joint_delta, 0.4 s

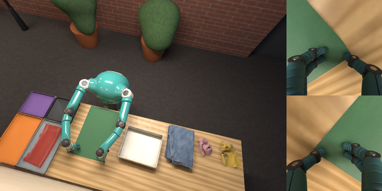R joints 112 34 -61 38 -101 89 72, 710 -137 817, 7 6 -100, -71 71 -1, 37, tips 0 -28 145, 12 24 145, -12 27 146. L joints 111 33 -55 35 -105 90 69, 717 144 818, 8 -8 -99, 71 70 0, 38, tips 0 29 145, 12 -25 145, -12 -27 146. Torso joints 348. Base. Camera 848 501 2483, -48 -6 -87, -23 97 5

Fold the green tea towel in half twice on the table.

R489512500552499501537488t500508500i500495501m500495500 L484515501562501505542487t500492500i500506501m500508500 B500500500
